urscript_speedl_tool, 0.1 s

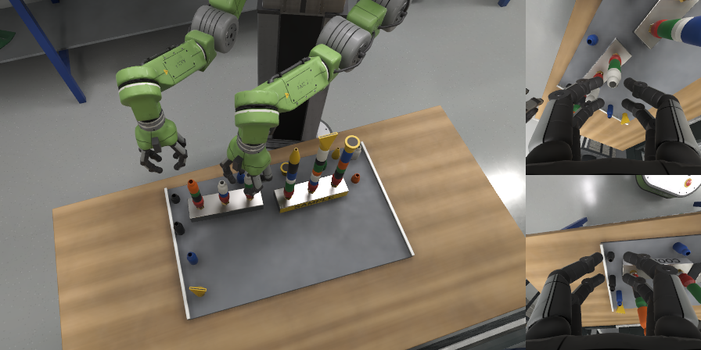R -234 851 462, 3 99 -14, 98 0 21, 28, tips 18 -22 147, 18 22 147, -18 22 146, -18 -22 146. L -35 814 394, -12 99 -8, 80 4 -60, 28, tips 18 22 146, 18 -22 147, -18 -21 146, -18 21 146. Base. Camera 992, 1 89 45, 100 -1 0

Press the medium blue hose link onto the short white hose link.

speedl(in_tool([-0.102, 0.070, -0.067, 0.06, -0.22, 0.16]), a=5) # right
rq_move(198) # right
set_thumb([0.000, 0.000, 0.000]) # right
set_index([0.000, 0.000, 0.000]) # right
set_middle([0.000, 0.000, 0.000]) # right
set_ring([0.000, 0.000, 0.000]) # right
speedl(in_tool([-0.026, 0.031, -0.105, 0.00, 0.01, 0.09]), a=5) # left
rq_move(198) # left
set_thumb([0.000, 0.000, 0.000]) # left
set_index([0.000, 0.000, 0.000]) # left
set_middle([0.000, 0.000, 0.000]) # left
set_ring([0.000, 0.000, 0.000]) # left
set_base([0.000, 0.000, 0.00])
